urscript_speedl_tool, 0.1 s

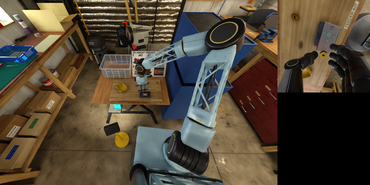R 24 740 575, 0 100 0, 24 0 -97, 37, tips 0 -31 176, 30 27 178, 0 29 178, -30 27 178. Camera 870, 0 82 57, 100 0 0

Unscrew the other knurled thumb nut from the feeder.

speedl(in_tool([0.005, 0.001, -0.014, 0.00, 0.00, 0.04]), a=5)
rq_move(193)
set_thumb([0.000, 0.000, 0.000])
set_index([0.000, 0.000, 0.000])
set_middle([0.000, 0.000, 0.000])
set_ring([0.000, 0.000, 0.000])
